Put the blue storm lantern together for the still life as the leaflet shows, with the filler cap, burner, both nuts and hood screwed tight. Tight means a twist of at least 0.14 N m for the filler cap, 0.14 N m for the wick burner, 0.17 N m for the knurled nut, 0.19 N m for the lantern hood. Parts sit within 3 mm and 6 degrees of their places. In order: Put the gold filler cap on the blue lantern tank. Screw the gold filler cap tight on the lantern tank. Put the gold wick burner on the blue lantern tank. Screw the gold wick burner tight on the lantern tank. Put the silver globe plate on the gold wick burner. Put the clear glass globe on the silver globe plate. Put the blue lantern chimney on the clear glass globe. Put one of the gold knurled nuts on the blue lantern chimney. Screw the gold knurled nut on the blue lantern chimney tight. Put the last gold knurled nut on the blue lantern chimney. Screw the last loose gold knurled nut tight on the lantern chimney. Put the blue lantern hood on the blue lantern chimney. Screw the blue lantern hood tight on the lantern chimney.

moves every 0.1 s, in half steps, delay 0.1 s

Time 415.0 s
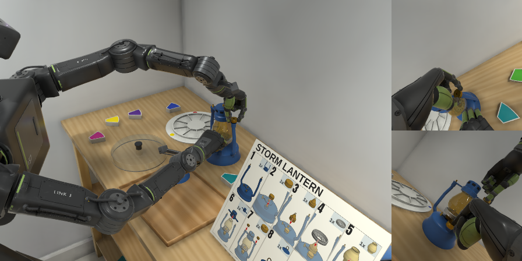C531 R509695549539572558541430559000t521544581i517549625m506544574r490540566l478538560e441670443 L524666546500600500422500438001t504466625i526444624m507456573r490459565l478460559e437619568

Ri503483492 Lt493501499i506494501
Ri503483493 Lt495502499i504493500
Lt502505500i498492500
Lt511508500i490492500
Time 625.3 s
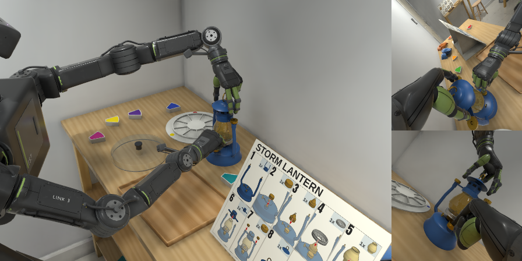C531 R509695549542572555544430557000t521544581i517548625m506544574r490540566l478538560e437675445 L517660559500600500450500587088t516505625i524403627m507401626r490457556l478459551e435624574

L500498500500476500500r500501504l501502506
L500498500500458500500i500498500r501502504
L498498499500450500500r501502503l500500503
L500498497500444500500t500501500r500501503l500500502
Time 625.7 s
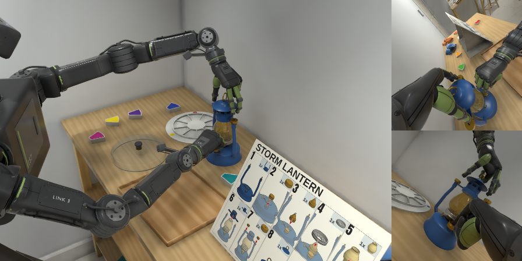C531 R509696549542572555544430557000t521544581i517549625m506544574r490540566l478538560e437675445 L517659560500600500436500577093t515507625i524400626m507399626r490460561l478461557e431626582

L501498498500428500500
L501498498500416500500r500499503e470478532
L500498497498410499500r500499501l501500501
L500500497498410499500r500499501
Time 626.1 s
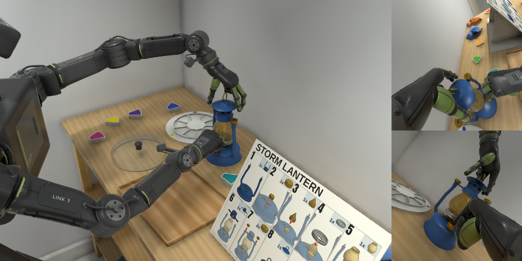C531 R509696549542572555544430557000t521544581i517549625m506544574r490540566l478538560e437675445 L517659560499600501406499534095t515508624i524398626m507399626r490461565l478461559e424624591

L500500497500408500500e510472480
L501498496500404500500
L502496497500402500500
L501498498500400500500e546478427
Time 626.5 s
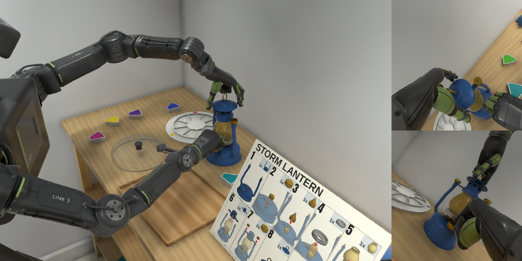C531 R509696549542572555544430557000t521544581i517549625m506544574r490540566l478538560e437675445 L516660560500600500406500467095t515508624i524398626m507399626r490460566l479461560e426618588

L500500500500400500500
L500498500500402500500
L498500499500416503500
L497500498500430503500
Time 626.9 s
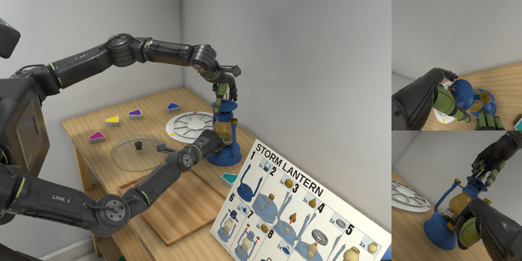C531 R509696549542572555544430557000t521544581i517549625m506544574r490540566l478538560e437675445 L517659560501600500453500412095t515508624i524398626m507399626r490460566l479461560e435616571

L498502499500438503500
L498500499500456500500
L497500498500480500500
L497500500
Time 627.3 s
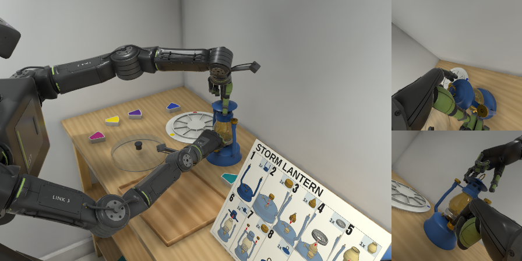C531 R509696549542572556544430557000t521544581i517549625m506544574r490540566l478538560e437675445 L517659560500600500498500400095t515508624i524398626m507399626r490460566l479461560e441618552

hold
R502532494 Lt500499500i500501500
Lt500488500i500512500m500511500
L501500498500502500500t500488500
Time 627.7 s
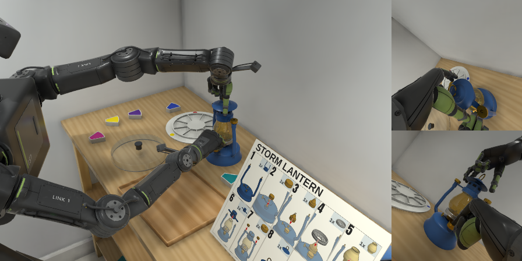C531 R509696549542572556544430557000t521544581i517549625m506544574r490540566l478538560e437675445 L516659560500600500498500400094t515508624i524399626m507399626r490460566l479461560e441618551

L501498498500504500500t500489500i500510500m500511500
L501498498500506500500t500501500i499498500m500499499
L501498498500520500500t500496502i499500501m499500500r500500498l500500498
L501498498500544500500t500491502i499503501m500503500r500500497e478480571
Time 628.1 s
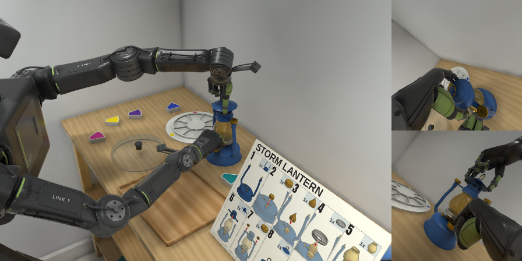C531 R509696549542572556544430557000t521544581i517549625m506544574r490540566l478538560e437675445 L517660560500600500496500400079t515500624i524406625m507406626r490460566l479461560e441618552

L500500500500560500500l501500497
L497500500500556500500i500504500m501506500r500500497
L499500502499544502500t500492500r500500497l501500498
L500500500499536502500r500500497l500500498
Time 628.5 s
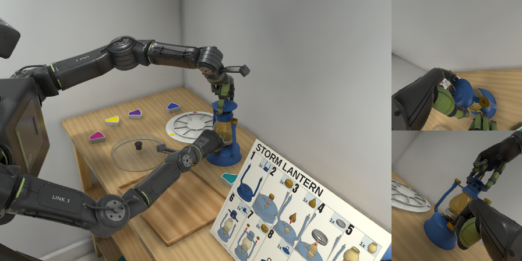C531 R508696549542572555544430557000t521544581i517549625m506544574r490540566l478538560e437675445 L517659559500600501459501409078t515499626i523406626m506405626r490460563l479461557e436615568

L500498500498532499500t499491500i500504501m500505500r500500497l500500498
L500498500498532499500i500505501m500506500l500500498
L500498500500532500500t500490501r500499497l500499498
L500500500500548500500
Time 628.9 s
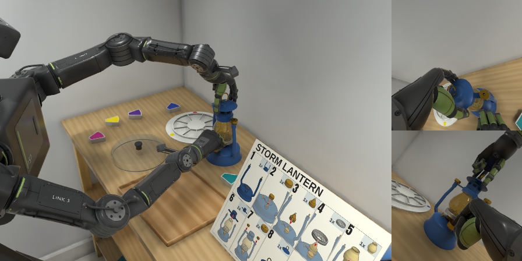C531 R509696549542572556544430557000t521544581i517549625m506544574r490540566l478538560e437675445 L517659560500600500437500422078t515499625i524406626m506406626r491460559l479460554e433616576

L500500500500574500500e466508557
L500500500499592502500t500490500r499499499l500499498
L500500500499598502500
L501500498498596499500
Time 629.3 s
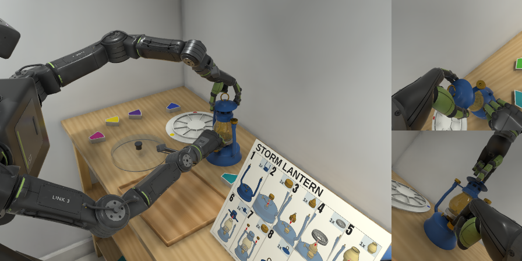C531 R508696549542572555544430557000t521544581i517549625m506544574r490540566l478538560e437675445 L516659560499600501407500463078t515499625i524407626m506406626r490459557l479459552e426618587

L501500498498592499500r500498499e486524522
L501498498500590500500
L501498498500588500500
L501498498500584500500
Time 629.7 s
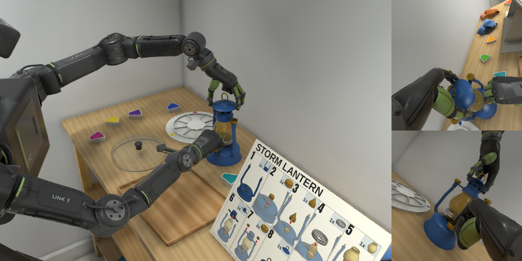C531 R508696549542572555544430557000t521544581i517549625m506544574r490540566l478538560e437675445 L516659560500600500405500531078t515500625i524407626m506407626r490457556l478459551e424623591

L501498498500570500500
L501498498500558500500
L501498498502552501500
L500498497502542501500
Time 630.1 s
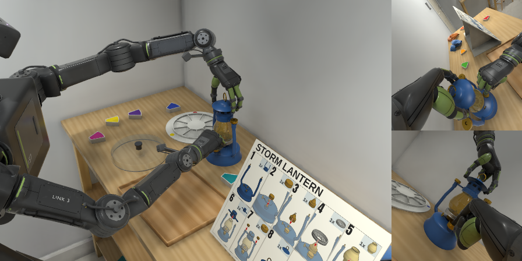C531 R509696549542572555544430557000t521544581i517549625m506544574r490540566l478538560e437675445 L517659560500600500434501576078t516500625i524407626m506407626r490457556l478459551e430626583

L498498496502522501500t498488501i499503500m501504500
hold
hold
hold
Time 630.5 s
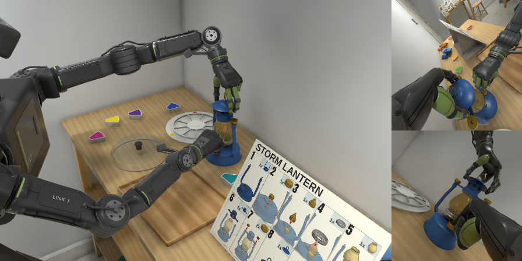C531 R509696549542572556544430557000t521544581i517549625m506544574r490540566l478538560e437675445 L517659560500600500450500587078t515500625i524407626m506407626r490457556l478459551e435624574

Lt500494501i500502500m500502500
L500500497t500499500i500501500m500501500
Lt500502500i500498500m500498500
Lt500503500i500496500m500496500
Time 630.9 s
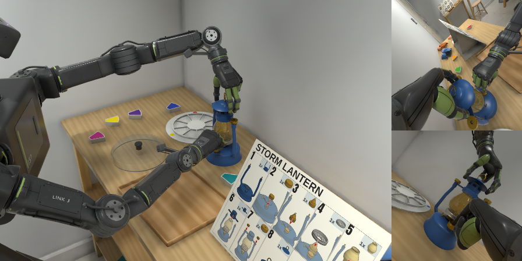C531 R509696549542572555544430557000t521544581i517549625m506544574r490540566l478538560e437675445 L517660560500600500450500587080t515502625i524407626m506407626r490457556l478459551e435624574

Lt500505500i500495501m500491500r500501502l500501501
Lt500506500i500495500m500493500r500503503l500501503
Lt500503500i500496500r500502506l500501503
Lt500501500r500500504l501501506
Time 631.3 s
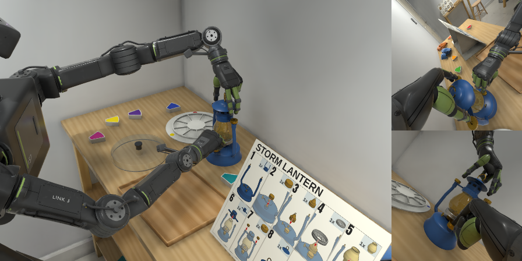C531 R509696549542572556544430557000t521544581i517549625m506544574r490540566l478538560e437675445 L517660560500600500450500587093t515508624i524401627m506399626r490459558l478460553e435624574

L500500500500490500500i500497499r500500503l501501504
L500498500500470500500r500500502l500500503
L498498499500456500500r500500502l500500502e459506567
L498498499498452499500r500500502
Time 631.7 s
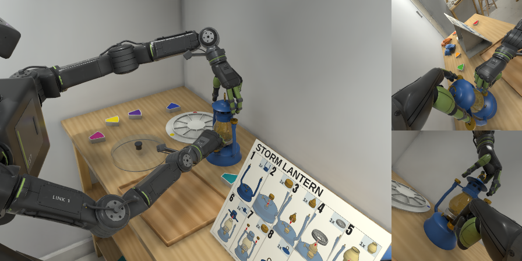C531 R509696549542572556544430557000t521544581i517549625m506544574r490540566l478538560e437675445 L517659560500600500438499578094t515508624i524399626m506398626r490459563l478461558e433626579

L498498499498442499500r500500502
L500498497500426500500r500500502l501500501
L500498497500418500500
L500498497500414500500r500501501e487468510
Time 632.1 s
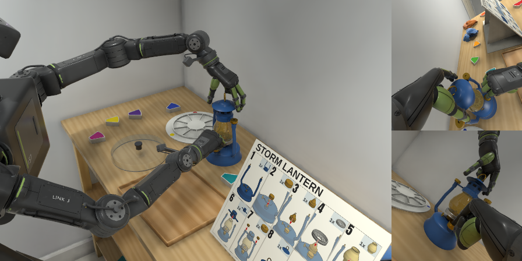C531 R509696549542572555544430557000t521544581i517549625m506544574r490540566l478538560e437675445 L516660560500600501408499540095t515508624i524399626m506398626r490459565l479461559e425625590

L500498497498410499500
L501498496498406499500
L502500497499404502500
L502498497500400500500e538474441
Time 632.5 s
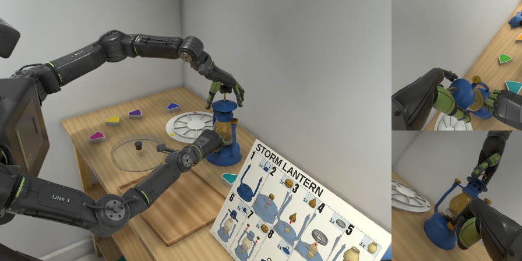C531 R508696549542572555544430557000t521544581i517549625m506544574r490540566l478538560e437675445 L516659560500600500404500473095t515508624i524399626m506398626r490460566l479461560e424618590

L501500498500400500500
L500498500500400500500
L500502500500404503500
L500500497500416503500
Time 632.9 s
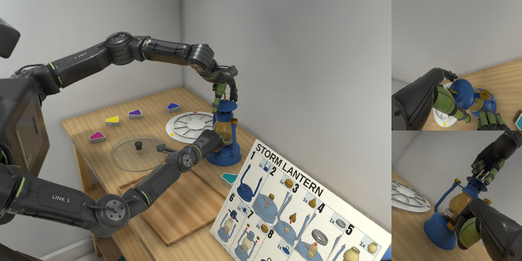C531 R509696549542572555544430557000t521544581i517549625m506544574r490540566l478538560e437675445 L516659560501600500447500415095t515508624i524399626m506398626r490460566l479461560e433615576

L498500496500430503500
L498502499499438502500
L498502499500460500500
L498500499502484501500
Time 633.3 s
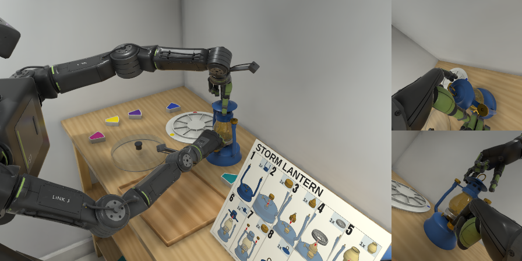C531 R509696549542572556544430557000t521544581i517549625m506544574r490540566l478538560e437675445 L517660560500600499495499400095t515508624i524399626m506398626r490460566l479461559e441618555

hold
L499500502500500500500
hold
hold
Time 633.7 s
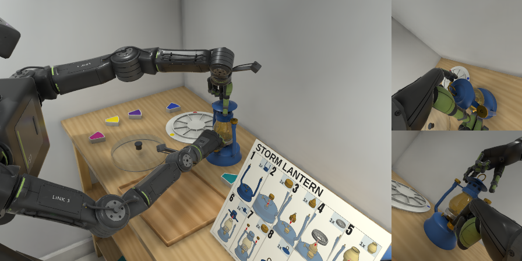C531 R508696549542572556544430557000t521544581i517549625m506544574r490540566l478538560e437675445 L516660560500600500498500400095t515508624i524399626m506398626r490460566l479461559e441618551

L500498500500502500500t500497500i500503500m500502500
Lt500488500i500511500m500511500
L499500502500504500500i500511500
L500500500500510500500t500490499i500509499m500511499
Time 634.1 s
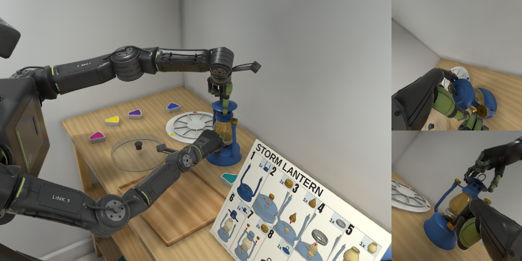C531 R509696549542572556544430557000t521544581i517549625m506544574r490540566l478538560e437675445 L516660560500600500497500400080t515500625i524406626m506405626r490460566l479461559e441618552

L501498498500532500500t500500501i500498500m500498499e482482552
L501498498500556500500t500495502i500500501m500499500r500499498l500500498
L498498499500564500500t501490502i500503501m500502500r500500497
L498500499499552502500m500505501r500500497l500500497
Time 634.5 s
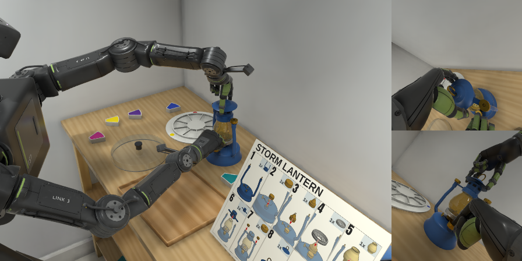C531 R508696549542572556544430557000t521544581i517549625m506544574r490540566l478538560e437675445 L516660560500600501468501405079t515499625i524405626m506405625r490460565l479461558e438615563

L500498500497538500500t500492500m500506500r500500497
L501498498498532499500i499505501r500500497l501500498
L501500498500532500500m501506500r500500497l501499498
L501498498500532500500t500491500r500500497l501499498
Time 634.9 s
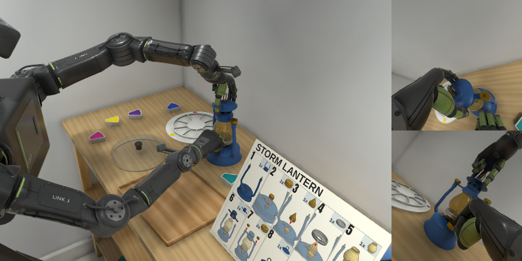C531 R509696549542572556544430557000t521544581i517549625m506544574r490540566l478538560e437675445 L516660560500600500442500419077t515498625i524406626m505405625r490460561l479461556e434615574

L500498497500540500500i500505500l500500498e481498534
L500500497499564502500r500499497l500500498
L501498498497586500500
L498498499497596500500e463518557
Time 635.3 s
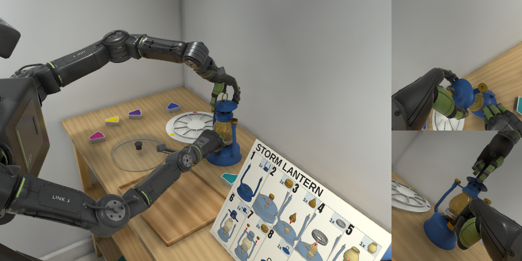C531 R509696549542572556544430557000t521544581i517549625m506544574r490540566l478538560e437675445 L516660560499600500415500448077t514498625i524406626m506405625r491459558l479460553e429615582

L498498499500598500500t502491501r499499499l500499499
L500498497500594500500
L500500497498590499500
L500500497500588500500r500499499l500499499
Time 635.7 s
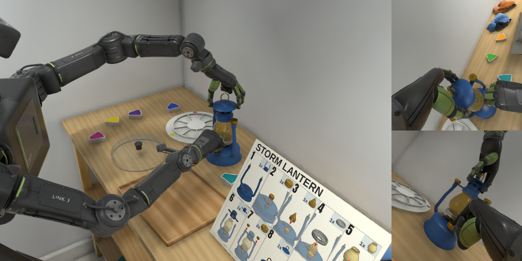C531 R509696549542572555544430557000t521544581i517549625m506544574r490540566l478538560e437675445 L516660560500600500401500517077t514498625i524407626m506405625r490458557l479459552e423620591

L500498497500588500500
L501498496500576500500
L501498496500560500500
L500498497500552500500
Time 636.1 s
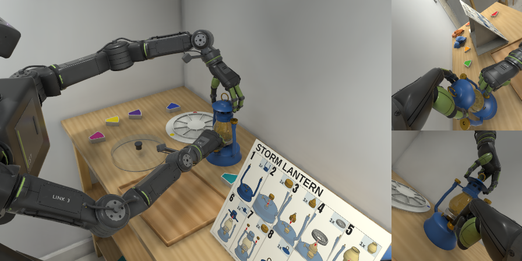C531 R509696549542572555544430557000t521544581i517549625m506544574r490540566l478538560e437675445 L517659560500600500428500569077t515499625i524407626m506406626r490458556l478458551e428626587

L500498497502548501500
L499498494502532501500
hold
Lt501488501i499502501m500503500r500499500
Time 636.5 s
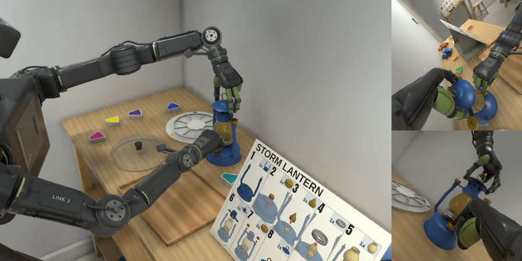C531 R509696549542572556544430557000t521544581i517549625m506544574r490540566l478538560e437675445 L517660560500600499450501587078t515500625i524408626m506407626r490458556l478458551e435624574

hold
Lt501490501i500501500m500502500
L500498497t500496501m500501500
Lt500501500i501499500m500499500r500501500
Lt500503500i500497500m500497500
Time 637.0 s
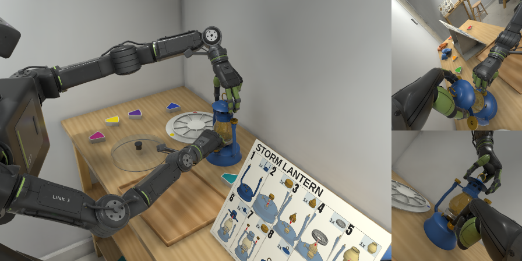C531 R509696549542572555544430557000t521544581i517549625m506544574r490540566l478538560e437675445 L517660560500600499450501587078t515500625i523408626m506407626r490457556l478458551e435624574

Lt500504500i500495500m500495500
Lt501506500i500493500m501492500r500501504l500500502
Lt501505499i500494500l501502505
Lt500502500r500501507l500501503
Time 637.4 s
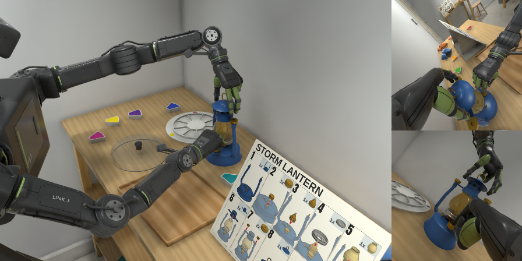C531 R509696549542572556544430557000t521544581i517549625m506544574r490540566l478538560e437675445 L517659559500600500450500587090t515506625i524402626m506402626r490458557l478458551e436624573

L499500502500498500500l501502505
L500500500500482500500r500501505l500501504
L500500500500462500500r500500502l501501503e461506566
L497500500500452500500r500500502l500500502
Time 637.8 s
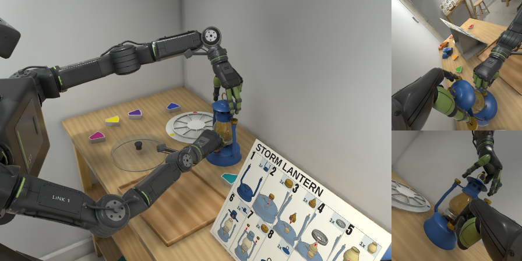C531 R509696549542572556544430557000t521544581i517549625m506544574r490540566l478538560e437675445 L517660559500600500445500584095t515508624i523399626m506398626r490460564l479461558e434625577

L498500499500446500500
L500500497500434500500l500500501
L500498497500422500500
L500498497500416500500
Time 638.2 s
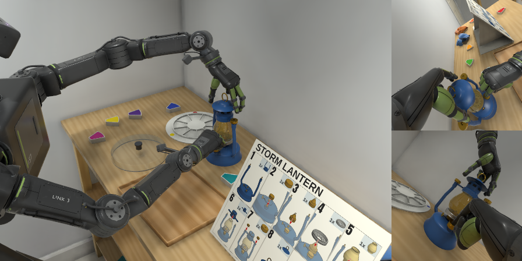C531 R509696549542572555544430557000t521544581i517549625m506544574r490540566l478538560e437675445 L517660559499600500416499554095t515508624i523399626m507398626r490460566l479461559e426624589

L500500497498414499500i500499499e492468504
L500500497498412499500
L501498498500406500500
L501498498500402500500
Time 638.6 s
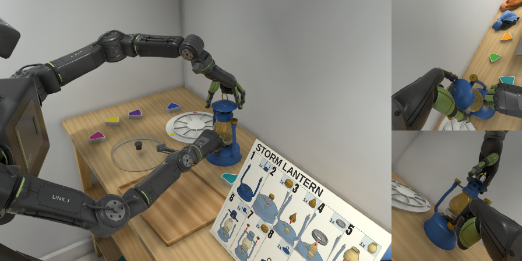C531 R508696549542572555544430557000t521544581i517549625m506544574r490540566l478538560e437675445 L516660560500600500400500493094t515508624i523401626m507398626r490460566l479461560e423618591

L501496498500400500500e539476437
L501498498502400501500
L501498498502402501500
L500500497499408502500
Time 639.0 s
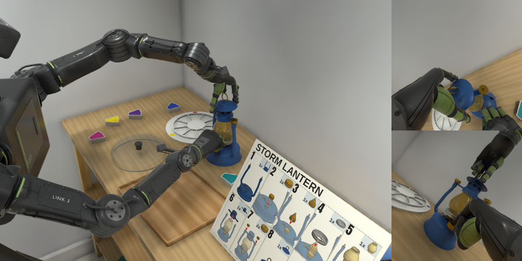C531 R509696549542572555544430557000t521544581i517549625m506544574r490540566l478538560e437675445 L517659560501600500431500428093t515508624i523402627m507398626r490460566l479461560e431614578

L500500497499422502500
L500502497500434503500
L498500499502446501500
L497500498500470500500
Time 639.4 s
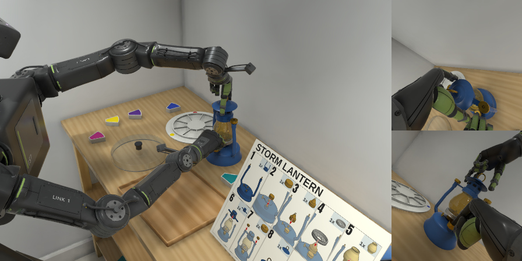C531 R509696549542572556544430557000t521544581i517549625m506544574r490540566l478538560e437675445 L517659560500600500485500401093t515508624i523402627m507398626r490460566l479461560e440616558

L498500499500490500500
hold
hold
L498500499500502500500t500491501i501502499m500507500
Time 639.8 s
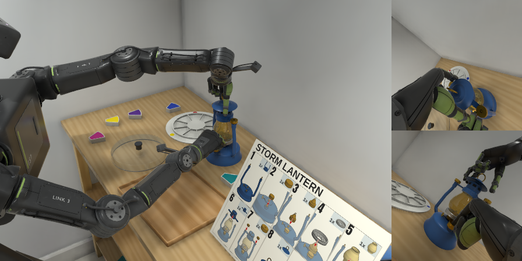C531 R509696549542572556544430557000t521544581i517549625m506544574r490540566l478538560e437675445 L516660560500600500498500400093t515508624i523402627m507398626r490460566l479461560e441618551

L498500499500504500500t500487501i501505499m500511500
L498498499500504500500t500488500i500506499m500511500
L500498497500510500500t500502500i500496500m500499500
L501498498500532500500t500500501i500497501m500501500r500500499l500500499e488482549
